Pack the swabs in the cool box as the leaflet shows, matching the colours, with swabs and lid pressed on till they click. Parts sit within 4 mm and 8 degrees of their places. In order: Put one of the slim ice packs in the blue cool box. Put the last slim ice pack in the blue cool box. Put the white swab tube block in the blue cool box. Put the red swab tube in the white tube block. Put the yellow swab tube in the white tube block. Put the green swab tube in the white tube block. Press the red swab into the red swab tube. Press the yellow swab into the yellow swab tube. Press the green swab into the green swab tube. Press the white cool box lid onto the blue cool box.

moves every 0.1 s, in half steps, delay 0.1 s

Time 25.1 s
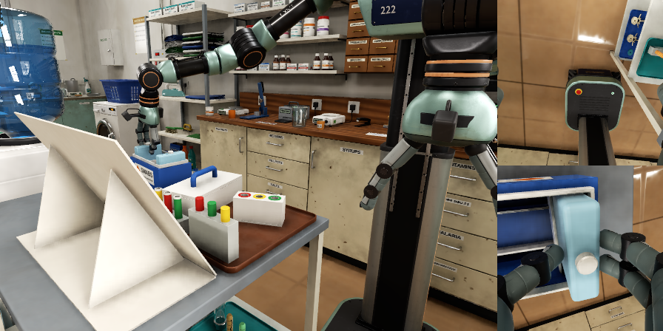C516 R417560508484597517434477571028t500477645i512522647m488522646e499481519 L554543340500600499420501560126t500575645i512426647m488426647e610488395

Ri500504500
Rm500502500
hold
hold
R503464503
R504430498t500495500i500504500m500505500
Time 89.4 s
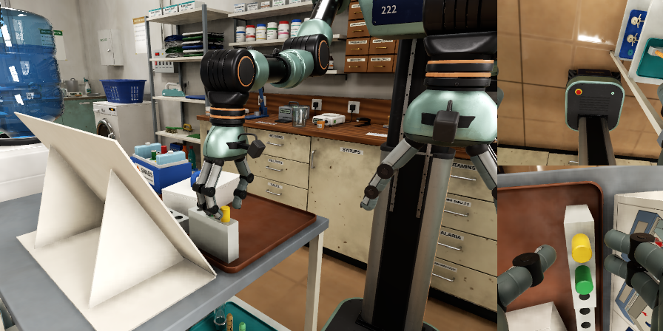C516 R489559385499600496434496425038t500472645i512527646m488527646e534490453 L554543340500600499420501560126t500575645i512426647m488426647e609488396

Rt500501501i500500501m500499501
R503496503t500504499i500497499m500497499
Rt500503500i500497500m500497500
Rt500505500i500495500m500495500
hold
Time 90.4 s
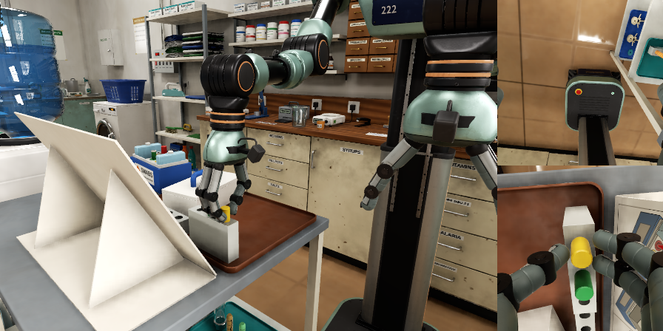C516 R489560385499600496434496425017t500483645i512518646m488517646e533490453 L554543340500600499420501560126t500575645i512426647m488426647e609488396

Ri500496500m500495500
Rt500505500i500496500m500495500
Rt500499500i500496500m500499500
Rt500501500i500499500m500499500
Rt500507497i500496498m500495498
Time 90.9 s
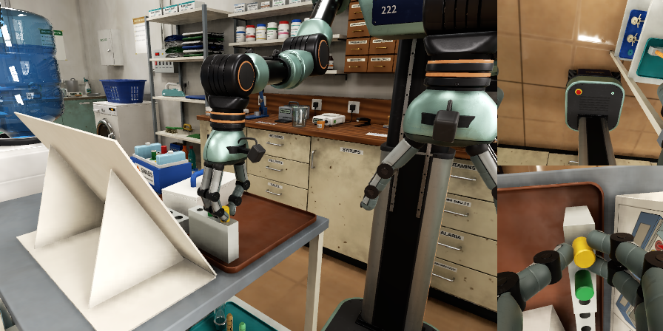C516 R489560385499600496434496425009t500486646i512513647m488513647e533490453 L554543340500600499420501560126t500575645i512426647m488426647e609488396

Rt500514494i500493497m500491496
Rt500512494
Rt500511495m500492497
R502492501t500510496
R502466501
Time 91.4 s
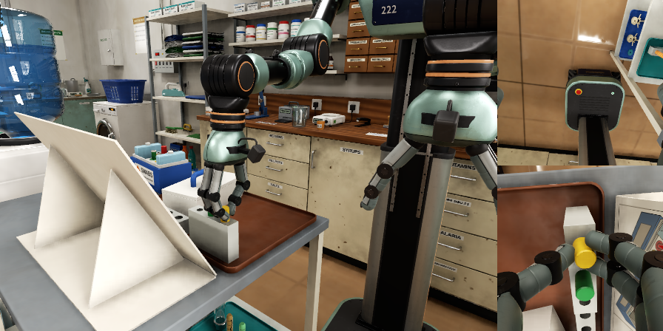C516 R489560385499600496434496425007t500488645i512512646m488511646e533490453 L554543340500600499420501560126t500575645i512426647m488426647e609488396

R502436501
R504412501t500511496i500492497m500491497
R505396504t500512495i500491497m500490496
R491390511t500513494i500490496m500489496
R473404522t500514493m500488495
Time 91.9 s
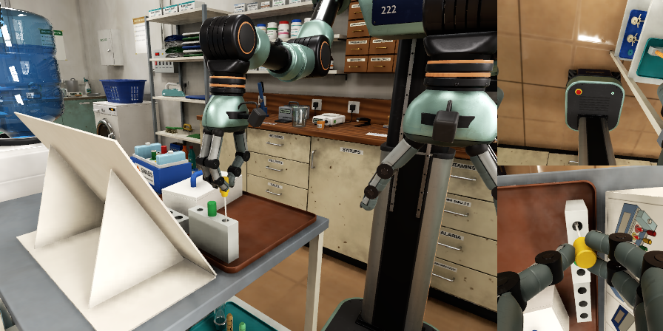C516 R489542385498600495434495425006t500489645i512512646m488512646e535491453 L554543340500600499420501560126t500575645i512426647m488426647e609488396

R448440542503502500500i500490496
R427476561
R416500571500502500500
R413508571500502500500
R416510571500502500500
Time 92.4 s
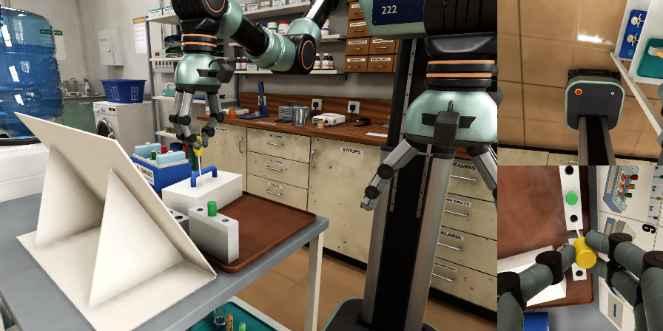C516 R474529396498600496433496426006t500489645i512512646m488511646e524489458 L554543340500600499420501560126t500575645i512426647m488426647e609488396

R415508572500504500500
R418506572
R422504573
R427502580499502502500
R435502586
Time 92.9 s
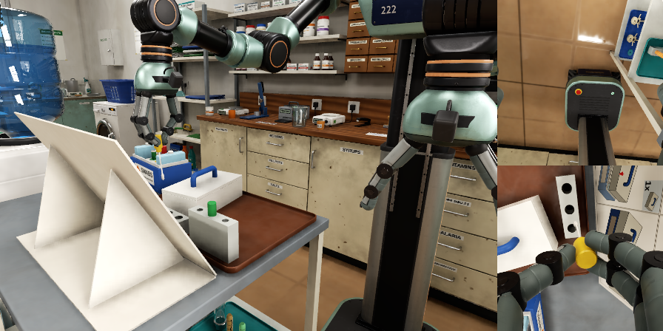C516 R451532415499600496431496427005t500489645i512512646m488511646e510486470 L554543340500600499420501560126t500575645i512426647m488426647e609488396

R442500595500502500500
R450498602500504500500
R460496605
R469492605
R476490606502502501500
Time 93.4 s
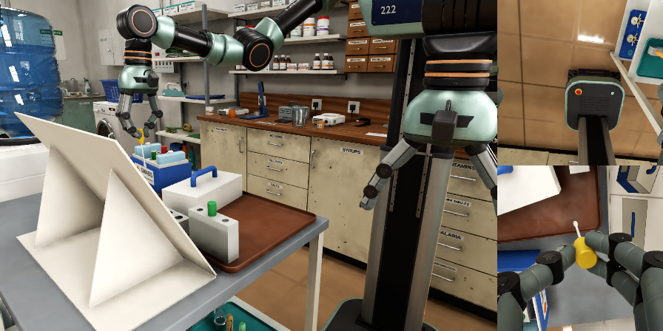C516 R435533439498600496429496429005t500489645i512512646m488511646e501484488 L554543340500600499420501560126t500575645i512426647m488426647e609488396

R481488602
R490488604500504500500
R497488608
R502490612
R500490611500502500500
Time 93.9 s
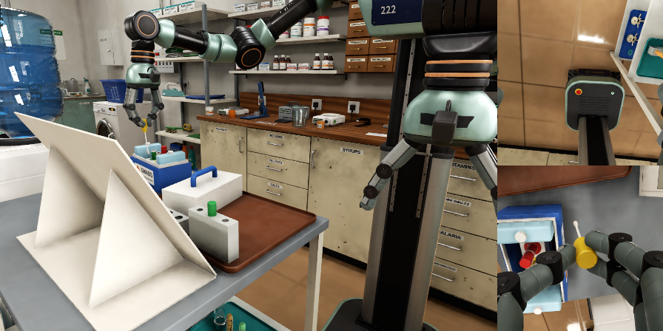C516 R430531467498600496428496431005t500489645i512512646m488511646e497481514 L554543340500600499420501560126t500575645i512426647m488426647e609488396

R502488609
R500490605500502500500
R502508578t500512494i500489495
R502526547
R503522521
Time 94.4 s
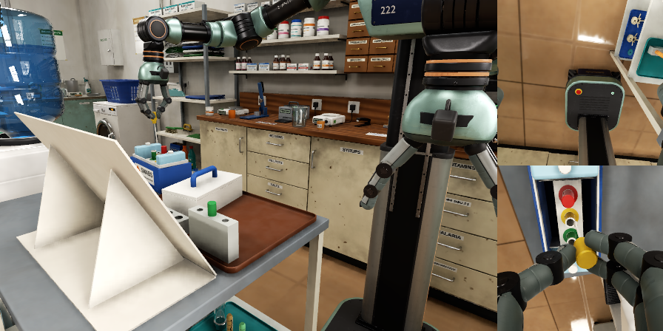C516 R428530494497600496427496432005t500489645i512512646m488511646e497466539 L554542340500600499420501560126t500575645i512426647m488426647e609488395

Rt500510496i500492497m500490496
Rt500508497i500494498m500492497
hold
R506496502
hold
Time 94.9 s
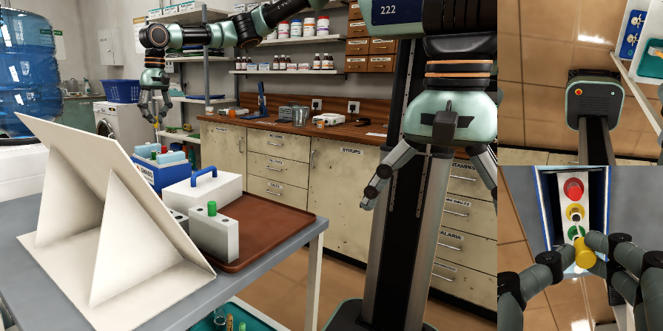C516 R428533496498600496427496432006t500489645i512512646m488511646e498466540 L554543340500600499420501560126t500575645i512426647m488426647e610488395

R505502504499502502500
R506512505495502503500
R509520505493500505500
R509522505
R506528502
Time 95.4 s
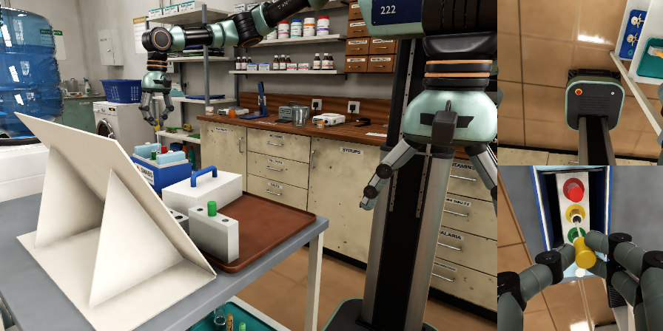C516 R429536497496600494427493432006t500489645i512512646m488511646e498465542 L554543340500600499420501560126t500575645i512426647m488426647e609488395

R504542501
R504548501
R503548500
R503538500
R504524501
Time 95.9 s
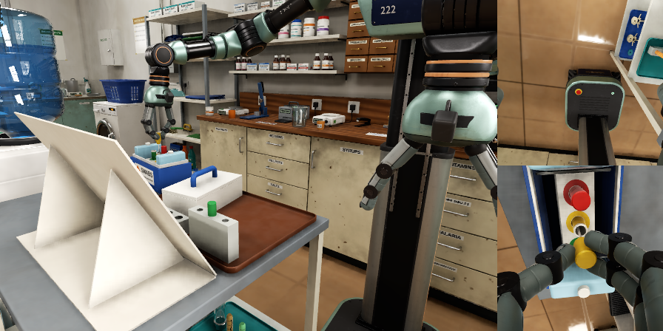C516 R429548497496600493427492432006t500489645i512512646m488511646e501473538 L554543340500600499420501560126t500575645i512426647m488426647e609488395

R506510502
R504502501
hold
hold
hold
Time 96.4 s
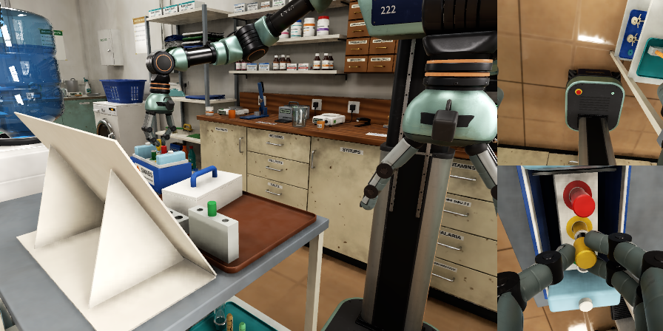C516 R429552497496600493427492432006t500489645i512512646m488511646e502476536 L554543340500600499420501560126t500575645i512426647m488426647e609488395

hold
R504496501
R506494500
hold
R504496501
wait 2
R503502500502500501500
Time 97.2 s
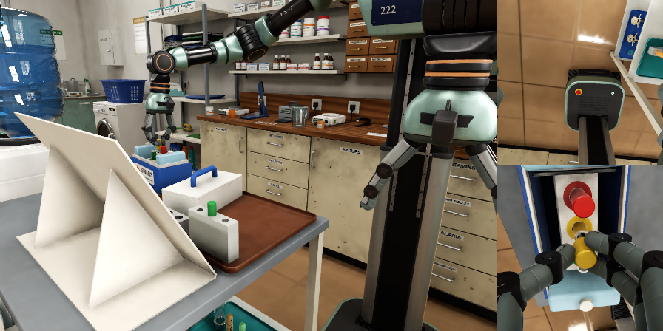C516 R429551497496600493427492432006t500489645i512512646m488511646e502476537 L554543340500600499420501560126t500575645i512426647m488426647e609488395

R501506498
R501508498
R503508500
R504512498
R503512500
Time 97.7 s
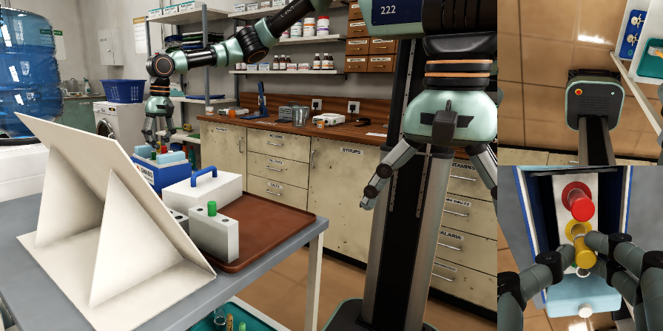C516 R429554497495600494427492432006t500489645i512512646m488511646e502478535 L554543340500600499420501560126t500575645i512426647m488426647e609488395

R504514501500500503500
R504514501
R504514501t500510496i500492497m500491497
R504512501t500511495i500491496m500490496
R504502501t500513494i500490496m500489495
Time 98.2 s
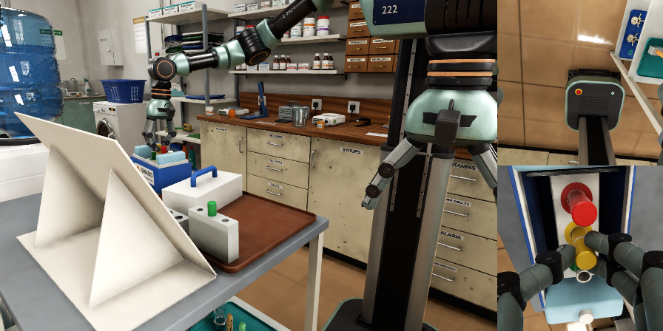C516 R429556497494600494427491432005t500489645i512511646m488511646e503479534 L554542340500600499420501560126t500575645i512426647m488426647e609488395

R502492501
R502482501
R504472501
R507476501
hold
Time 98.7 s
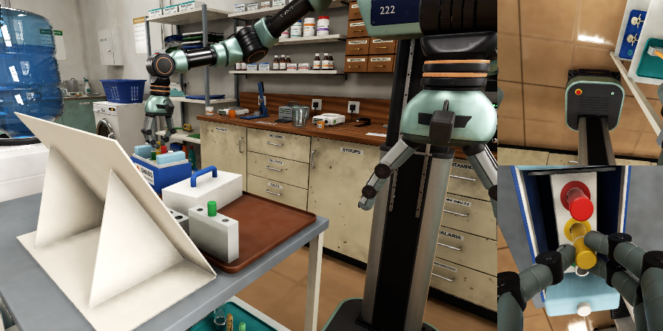C516 R429552497494600494427492432005t500489645i512511646m488511646e502477536 L553543340500600499420501560126t500575645i512426647m488426647e609488395

hold
hold
hold
hold
hold
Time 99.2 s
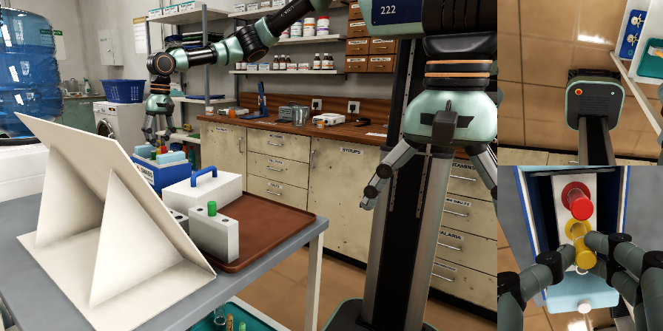C516 R429552496494600494427492432005t500489645i512511646m488511646e502476536 L553543340500600499420501560126t500575645i512426647m488426647e609488395

R504508501
R504518501t500510496i500493497m500491497
R503516500t500503499i500497499m500497499
R502504501500500500500t500499500i500501500m500501500
Rt500498500i500502500m500502500
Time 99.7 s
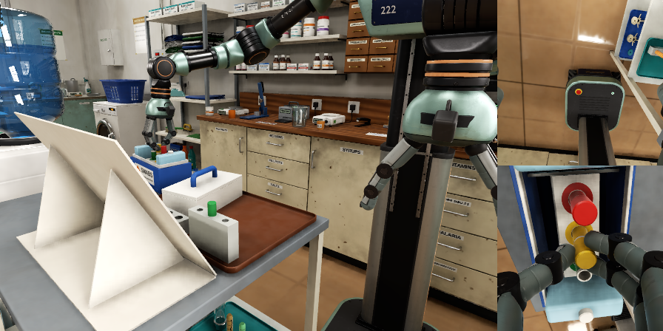C516 R429555496494600494427492432006t500488645i512512646m488511646e502478535 L554543340500600499420501560126t500575645i512426647m488426647e609488395

Rt500497500i500504500m500503500
Rt500496500i500504500m500504500
Rt500491500i500510500m500510500
Ri500509501
Rt500494500i500505501m500506500
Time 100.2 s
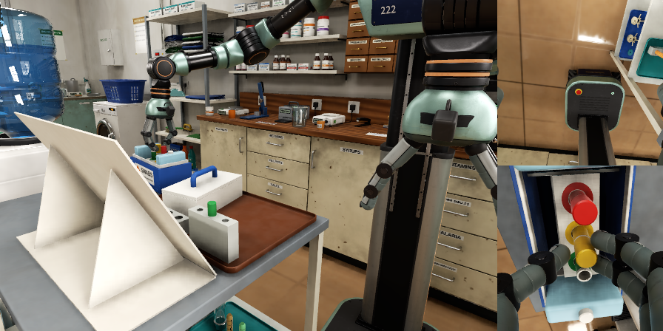C516 R429555497495600494427492432020t500481645i512519646m488518646e502478535 L554543340500600499420501560126t500575645i512426647m488426647e609488395

hold
hold
hold
R507468498
R511442491t500495500i500504500m500504500
R524444463t500490500i500510500m500510500
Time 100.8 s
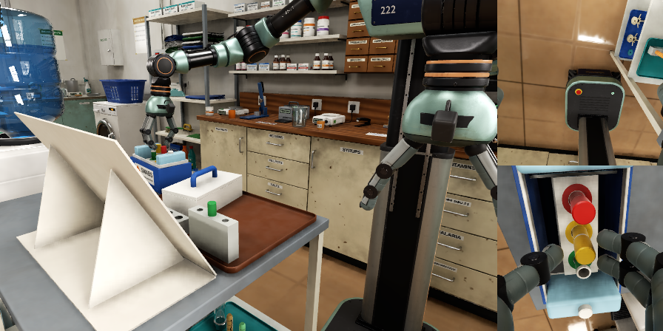C516 R429551496494600494427492432028t500477645i512522647m488522646e502477536 L553543340500600499420501560126t500575645i512426647m488426647e609488395

R540470429501498498500
R548488407
R548500404500498500500
R550506404500496500500t500499500
R552506405
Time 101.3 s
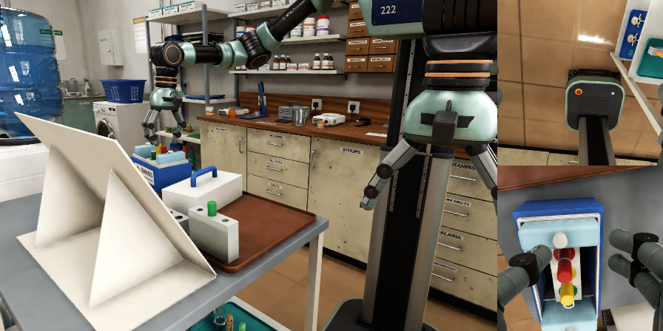C516 R440547476495600494428492431047t500467645i512531647m488532646e503482532 L554543340500600499420501560126t500575645i512426647m488426647e609488395

R551502407500498497500
R548498407500498497500
R546498405501498498500
R549498402500498500500
R550498401500496500500
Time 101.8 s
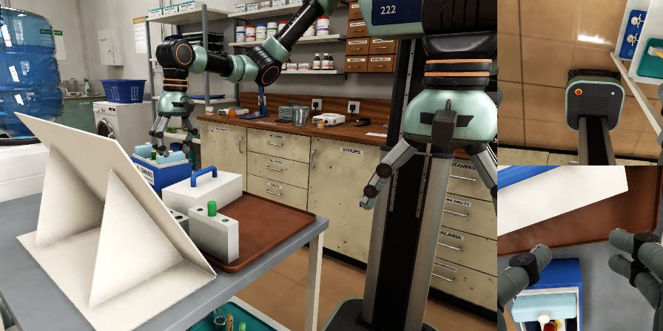C516 R452548451497600495429494429047t500467645i512532647m488532646e510495512 L554543340500600499420501560126t500575645i512426647m488426647e609488396

R551500399
R553500401501498498500
R553498403501498498500
R549496408
R548494407500496500500
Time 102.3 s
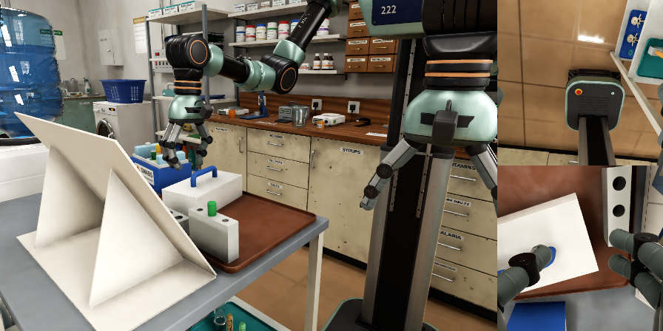C516 R466548424498600495431495428047t500467645i512532647m488532646e519501488 L554543340500600499420501560126t500575645i512426647m488426647e609488396

R548494407
R550494404500498500500
R550492404500498500500
R547492411500498500500
R538508430500498500500
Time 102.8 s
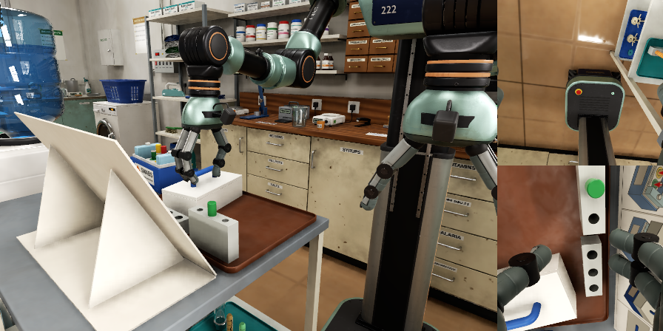C516 R478547399499600496433496426047t500467645i512532647m488532646e528497466 L554543340500600499420501560126t500575645i512426647m488426647e609488396

R525526458500498500500
R514522483
R505508497
hold
hold
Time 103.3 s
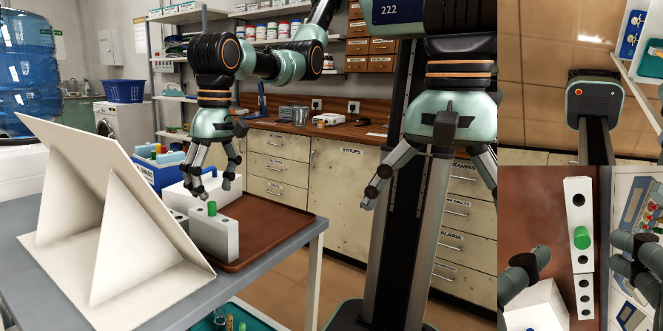C516 R483551391499600496434496425047t500467645i512532647m488532646e531493457 L554543340500600499420501560126t500575645i512426647m488426647e609488396

hold
hold
R500498503
hold
R500498503
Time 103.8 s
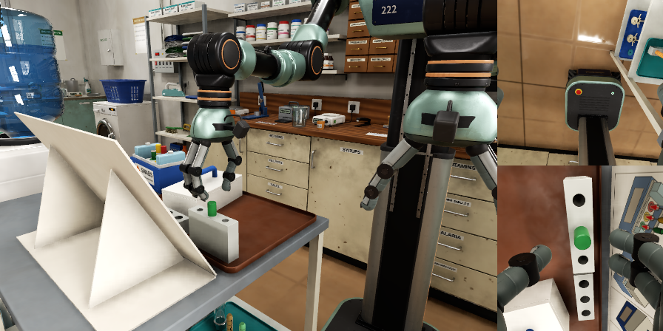C516 R482551391499600496434496425047t500467645i512532647m488532646e531493457 L554543340500600499420501560126t500575645i512426647m488426647e609488396

hold
hold
R500514500t500504500i500495500m500496500
R500532500t500510500m500490500
R499538502t500505500i500495500m500495500
R500532500t500505500i500495500m500495500
